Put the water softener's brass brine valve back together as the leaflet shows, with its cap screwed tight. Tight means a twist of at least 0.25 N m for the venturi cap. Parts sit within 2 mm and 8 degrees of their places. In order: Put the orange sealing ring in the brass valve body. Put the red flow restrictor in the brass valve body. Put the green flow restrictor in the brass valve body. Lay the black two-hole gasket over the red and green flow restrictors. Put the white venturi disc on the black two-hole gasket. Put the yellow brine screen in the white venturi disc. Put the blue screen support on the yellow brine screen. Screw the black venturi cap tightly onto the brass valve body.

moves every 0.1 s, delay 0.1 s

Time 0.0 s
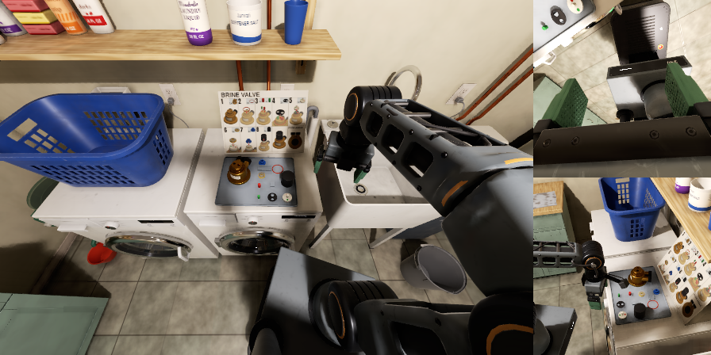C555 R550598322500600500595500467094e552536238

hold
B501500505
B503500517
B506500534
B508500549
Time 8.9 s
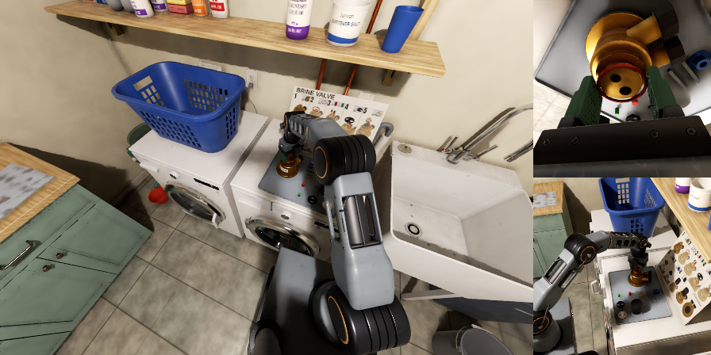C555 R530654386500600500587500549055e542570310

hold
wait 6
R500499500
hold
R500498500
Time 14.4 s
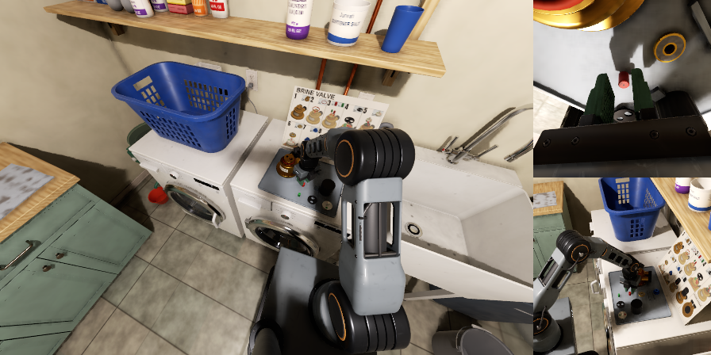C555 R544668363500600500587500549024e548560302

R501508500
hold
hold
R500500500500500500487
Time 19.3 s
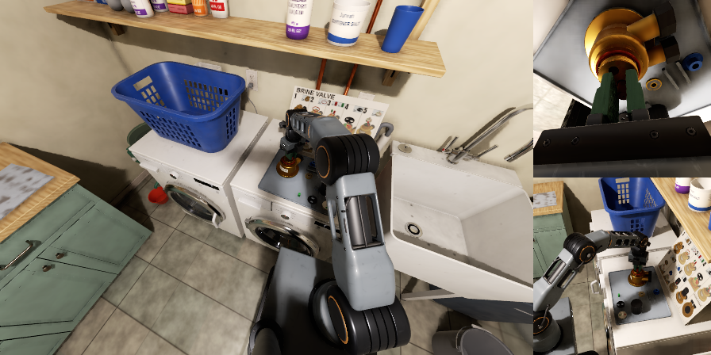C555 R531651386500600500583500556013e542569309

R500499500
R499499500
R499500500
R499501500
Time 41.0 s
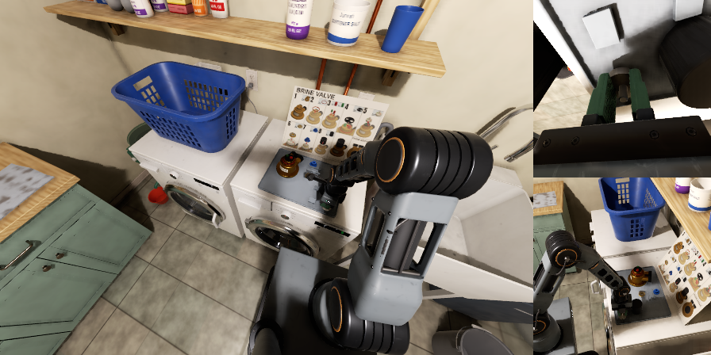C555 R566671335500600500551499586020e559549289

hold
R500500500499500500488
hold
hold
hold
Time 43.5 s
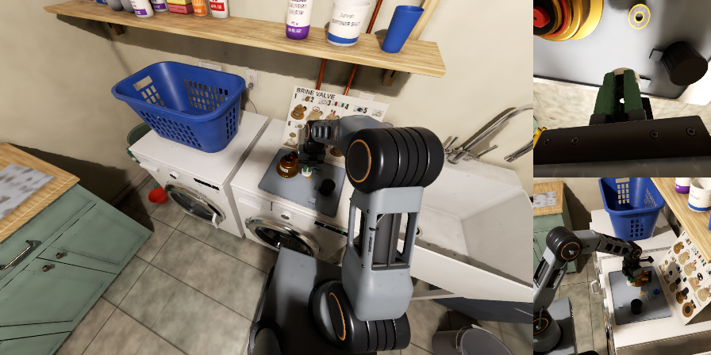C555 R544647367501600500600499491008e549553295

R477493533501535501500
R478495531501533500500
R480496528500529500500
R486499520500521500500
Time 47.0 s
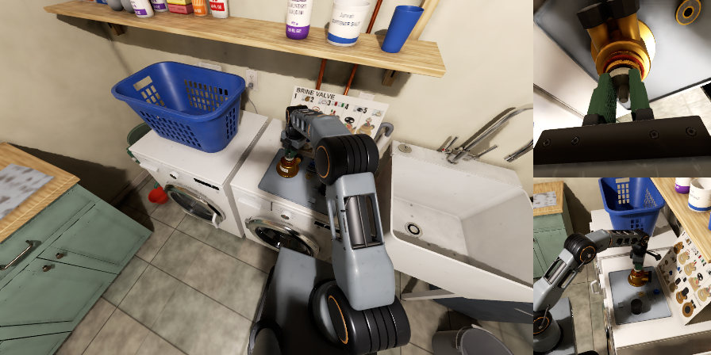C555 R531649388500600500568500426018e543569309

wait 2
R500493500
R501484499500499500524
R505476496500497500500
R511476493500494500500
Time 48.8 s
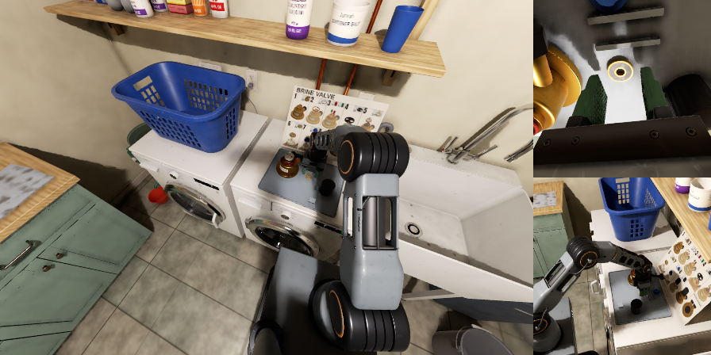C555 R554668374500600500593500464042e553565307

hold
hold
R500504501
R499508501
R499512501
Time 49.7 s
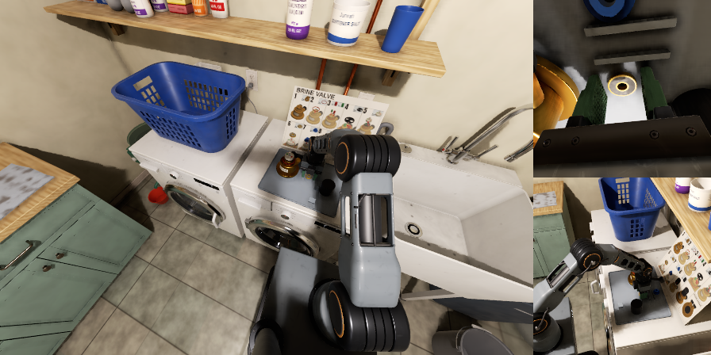C555 R554674375500600499594500465042e553569310

hold
hold
R500500500501501500486
hold
R500500500500500500500
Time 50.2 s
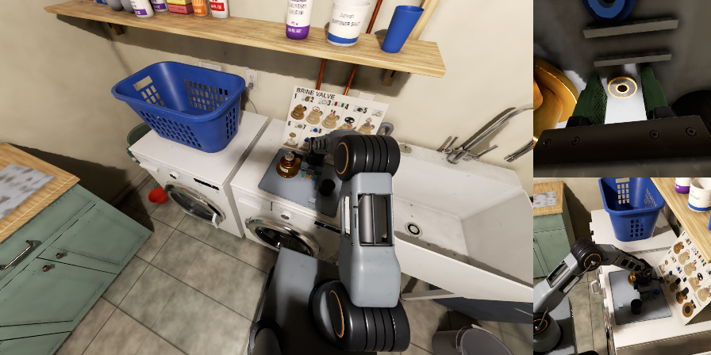C555 R554674375500600500593500464042e553570310

hold
hold
hold
hold
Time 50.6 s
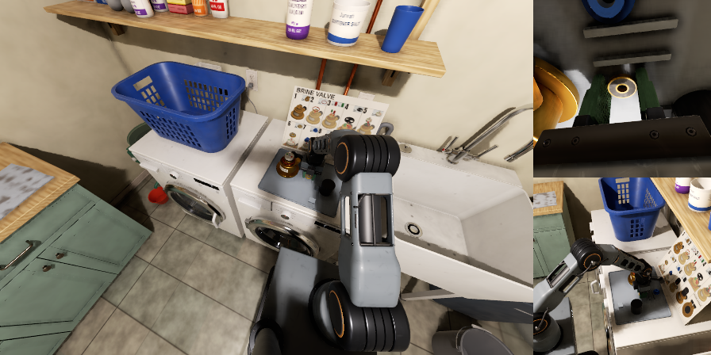C555 R554674375500600500593500464031e553570310

hold
R500492500500500500496
R498482500500499500500
R493468502500497500500
R488460505500495500500
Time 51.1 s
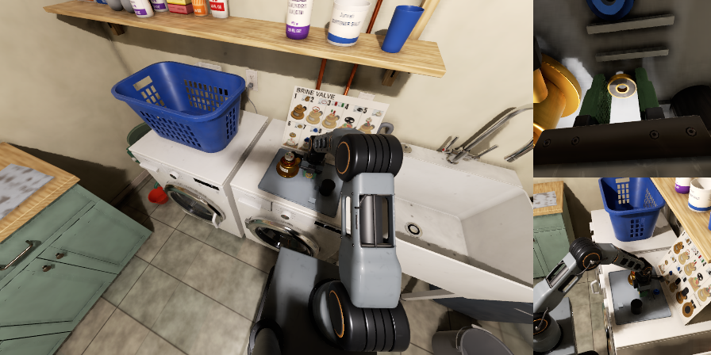C555 R554671375500600500594500465031e553568308

R482457509500493500500
R477459511499491500500
R472462514499488500500
R470466515500487500500
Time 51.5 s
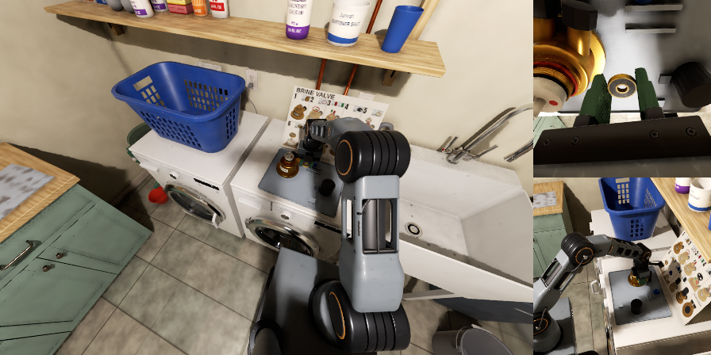C555 R546653378500600500597500474031e549562304

R467474515500487500500
R467483514500487500500
R476496511500491500500
R488505506500495501500
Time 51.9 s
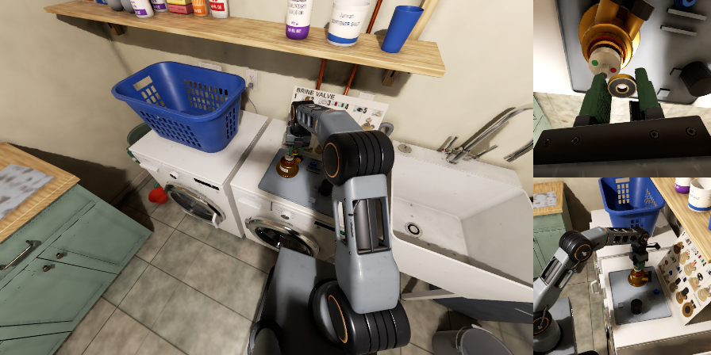C555 R533642384501600500600499494031e544564305

R496506502
R499502501
hold
hold
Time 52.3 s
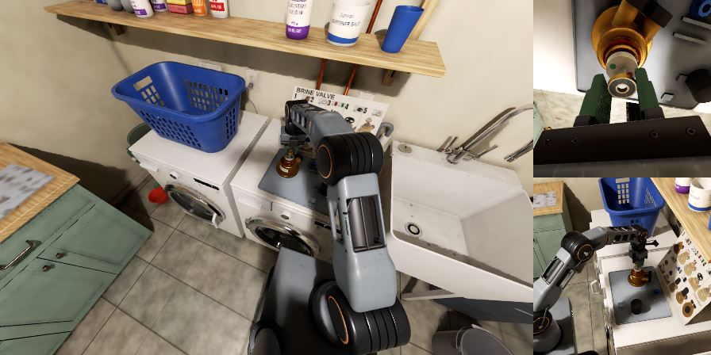C555 R529643386500600500600500498031e542566307

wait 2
R500501500
R500503500
R500504500
R500505501
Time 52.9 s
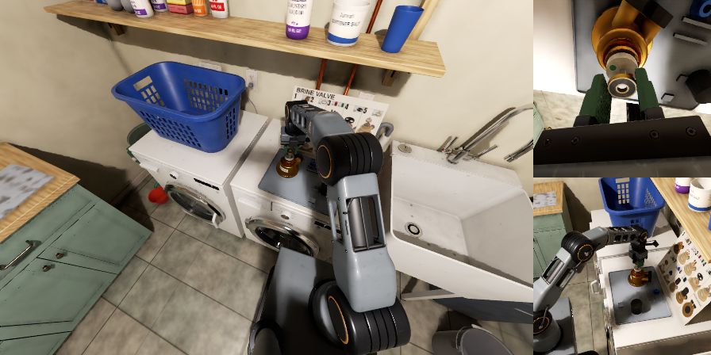C555 R529644386500600500600500498031e542567307

R500505501
R500505500
R500505500
R500505500
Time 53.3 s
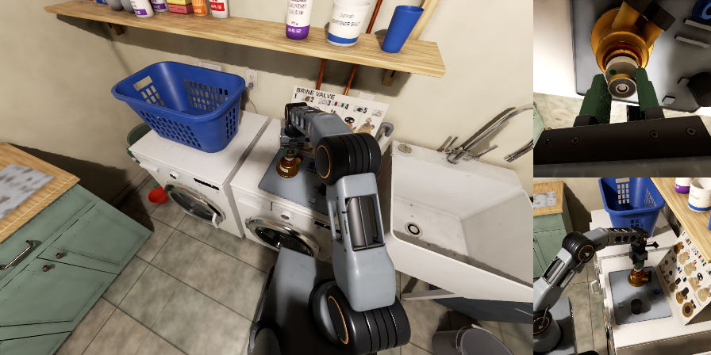C555 R529646386500600500600500498031e542567308

R500505500
R500505499
R500505499
R500505500
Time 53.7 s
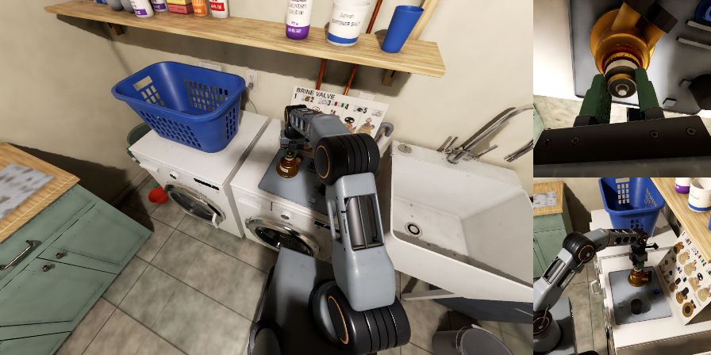C555 R529648386500600500600500498031e542568308

R500504500
R501503500
R501503500
hold
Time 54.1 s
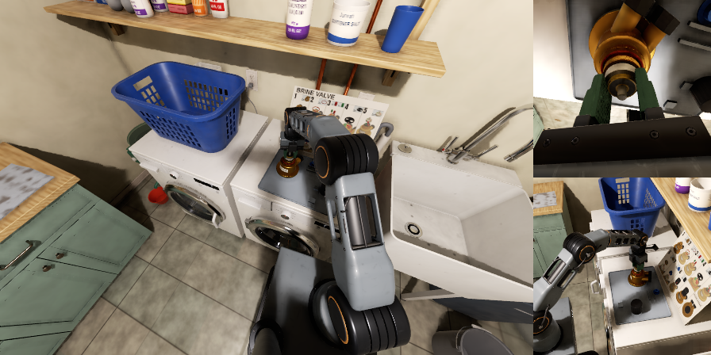C555 R529650386500600500600500498031e542569308

hold
R500500500
hold
hold
hold
R500500500500500500514
R500500500500500500511
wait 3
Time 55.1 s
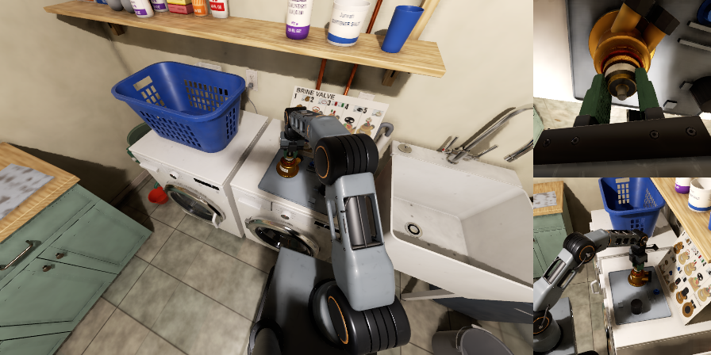C555 R529650386500600500600500498035e542569308

hold
hold
hold
R501493500500500500489
R502484500
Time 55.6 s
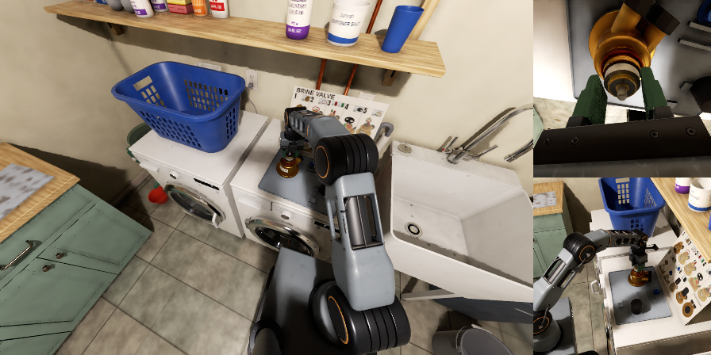C555 R529650386500600500600500498042e542569308

R508471501501497500500
R516467503500495500500
R528482507500492500500
R536505511500488500500
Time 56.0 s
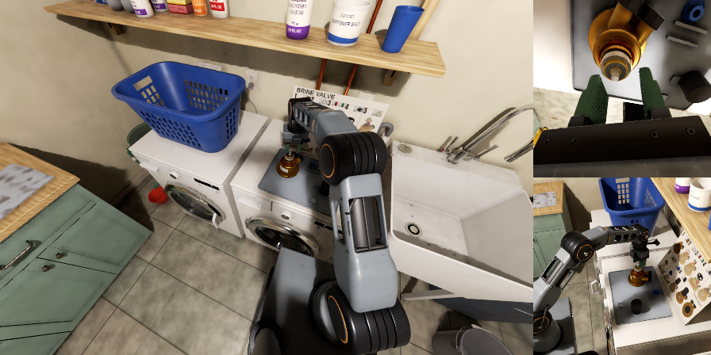C555 R533639387500600500600500502035e544565306

R539523511500488500500
R537531509500489500500
R534535508500490499500
R531535508500490499500
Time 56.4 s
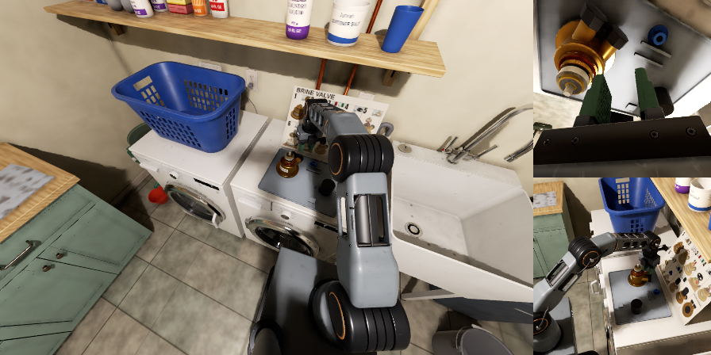C555 R549646391499600500598501519031e551570310

R527535508500492500500
R522533506500494500500
R514526504501496500500
R507517501
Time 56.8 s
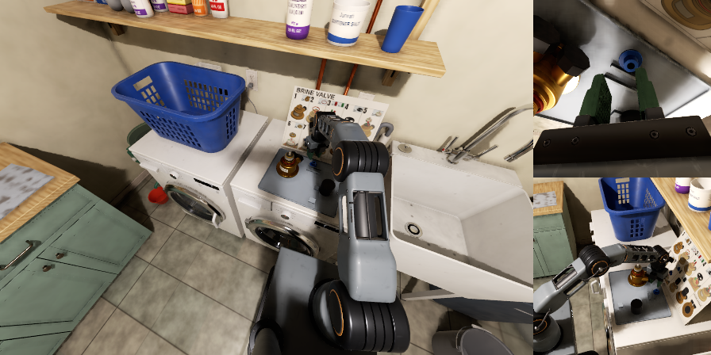C555 R560661394500600499595500531031e556580316

R503508500
hold
hold
hold
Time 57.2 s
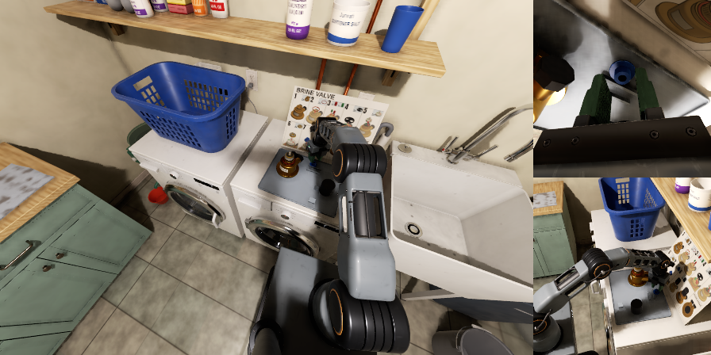C555 R562666394500600500595500532031e557582317

hold
R500504499
R500509499500499500500
R500513499
R501514500
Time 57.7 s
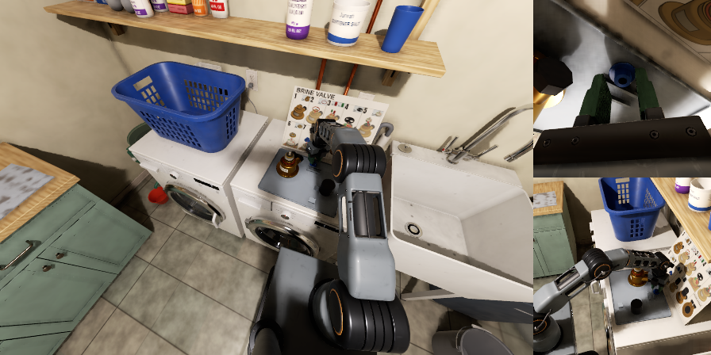C555 R562668394500600500594500533031e557583317

R501511500
R501507500
hold
hold
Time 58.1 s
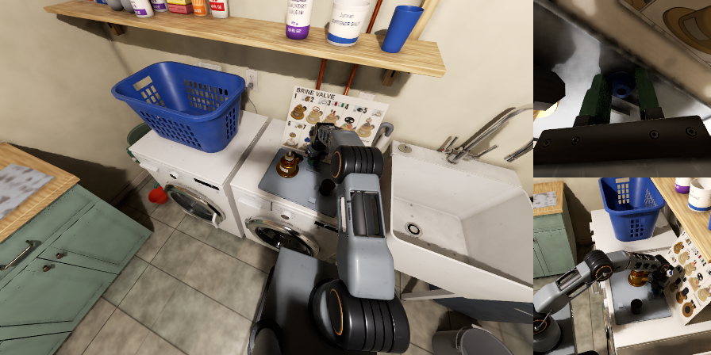C555 R563672394500600500594500533031e557585318

hold
R500500500500500500486
hold
hold
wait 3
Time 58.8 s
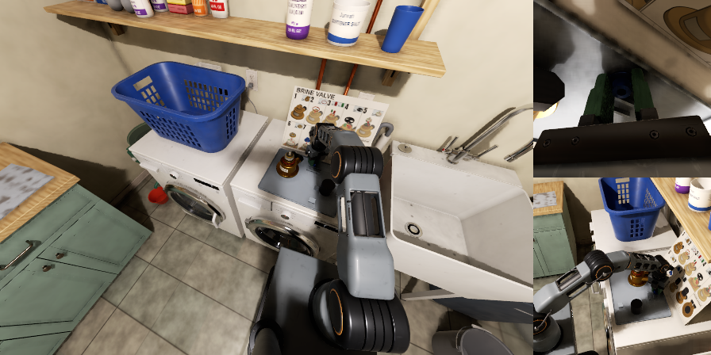C555 R563672394500600500594500533020e557585318

hold
hold
R500500500500500500496
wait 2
R499491500
R498480499
R493466498500498500500
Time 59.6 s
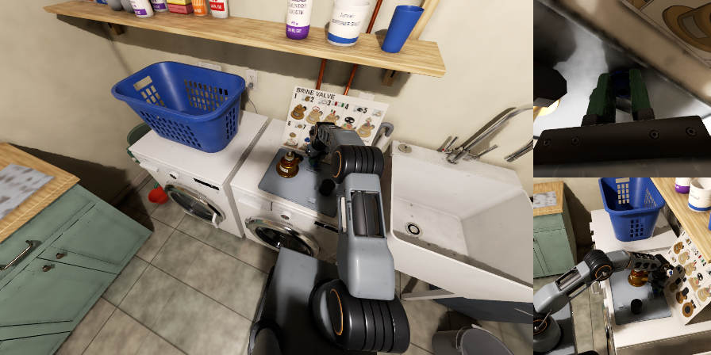C555 R562670394500600500594500533020e557584317

R486457497499495500500
R476455496499493500500
R467459494500491500500
R460465491500488500500
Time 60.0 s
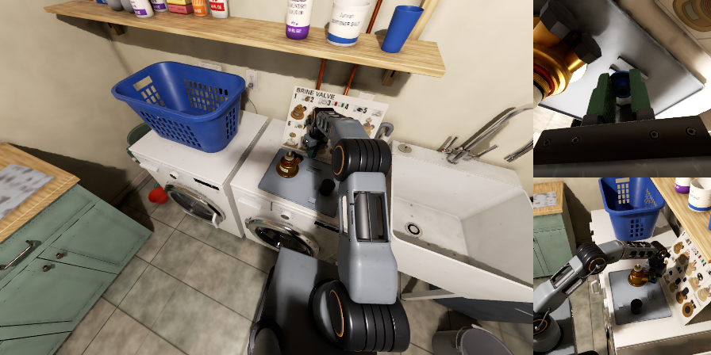C555 R555652392500600500591500540020e554575313

R456471490500487500500
R456480490499487500500
R459487491499488500500
R469495494500490500500
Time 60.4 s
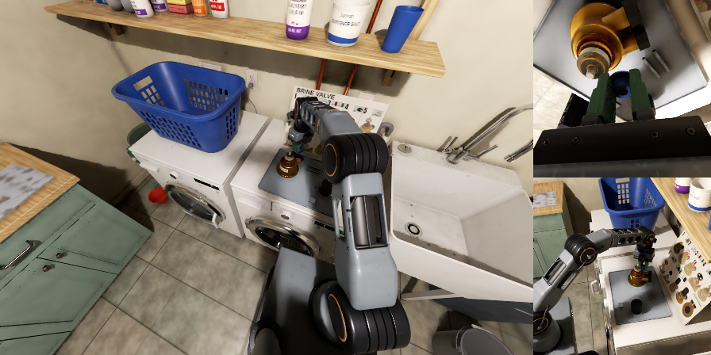C555 R536641388500600500582500557020e546568308

R481500496500494500500
R492502498
R498501500
hold
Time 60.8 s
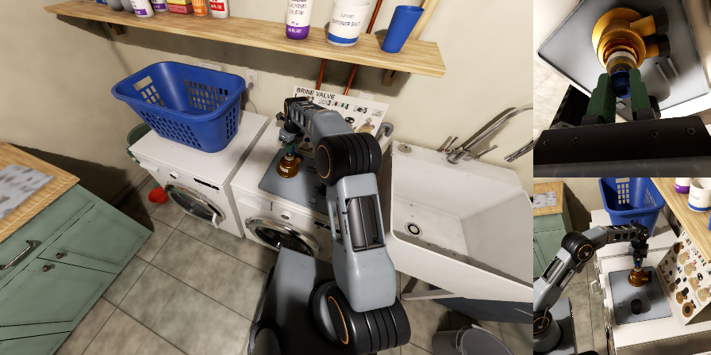C555 R529641387501600500578500563020e542567307

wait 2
R500500499
R500501499
R499503499
R499505500
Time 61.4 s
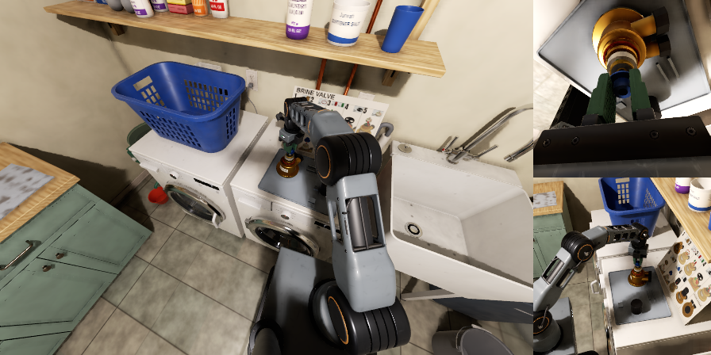C555 R529641387501600500578500563020e542567307

R500506500
R500506500
R500505500
R500505500
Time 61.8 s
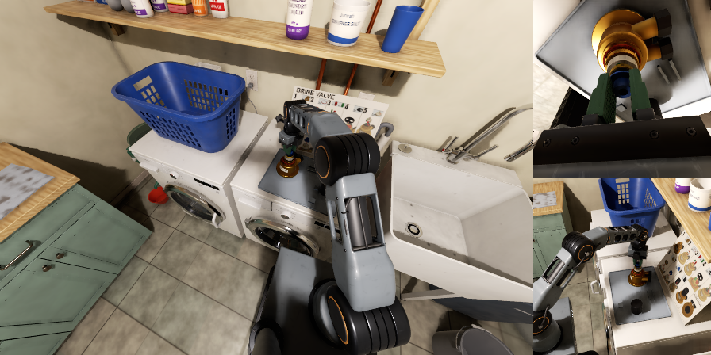C555 R529644387501600500578500563020e542567308

R501506499
R501506499
R500504500
R499503501
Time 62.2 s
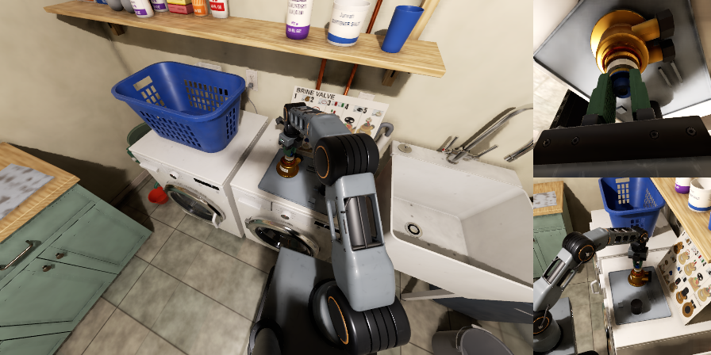C555 R529646387501600500578500563020e542568308

hold
R500502500
hold
R500502500500500501500
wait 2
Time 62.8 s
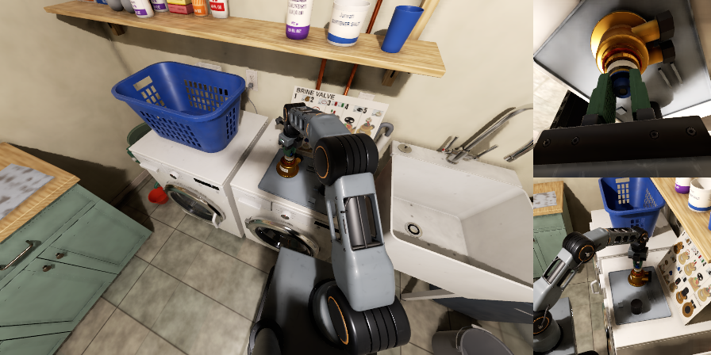C555 R529646387500600500578500563020e542568308

R500500500
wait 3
R500500500500500500514
R500500500500500500511
hold
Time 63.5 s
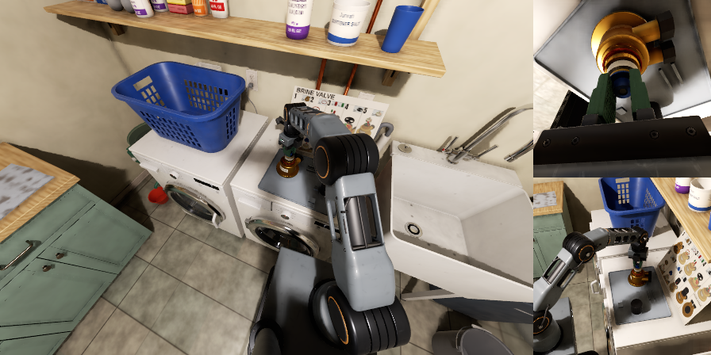C555 R529646387500600500578500563020e542568308

hold
hold
hold
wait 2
R501492500500500500537
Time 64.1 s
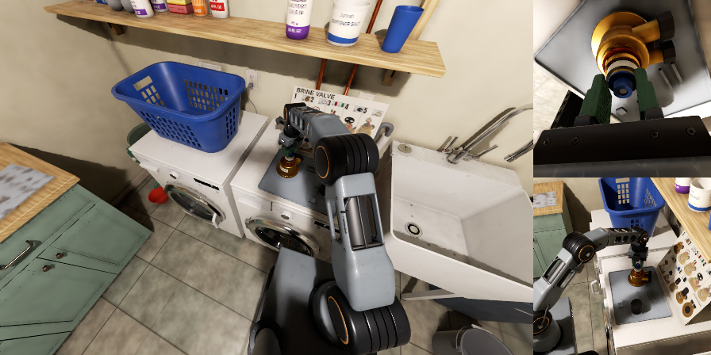C555 R529646387500600500578500563031e542568308

R503485498500499500500
R515487490500496500500
R529494480500492500500
R538501475500490500500
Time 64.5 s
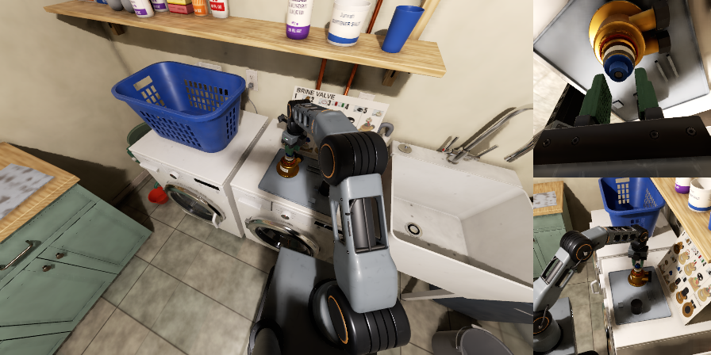C555 R533642384500600500575500566034e543565306

R540505473500490500500
R540509473500490500500
R540510473500490500500
R540511473500490499500
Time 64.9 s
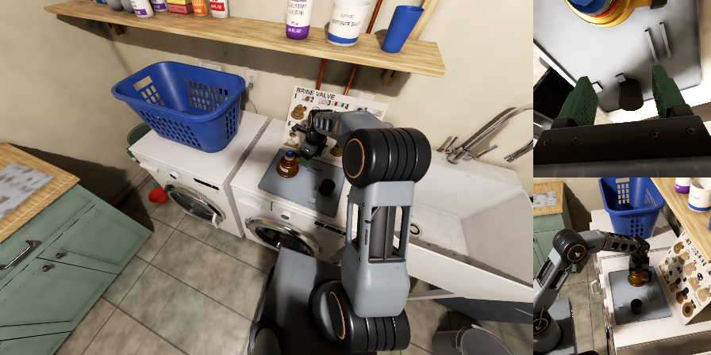C555 R550645372499600500564500577068e550556298

R540512473499490499500
R539513473499491500500
R538515474500491500500
R535517476500491499500
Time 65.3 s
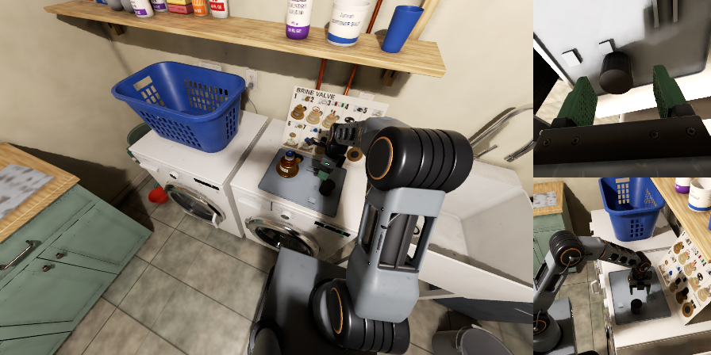C555 R567650360499600500552500585068e557552292

R531517479500492499500
R521515486500495500500
R511511493
R504506498
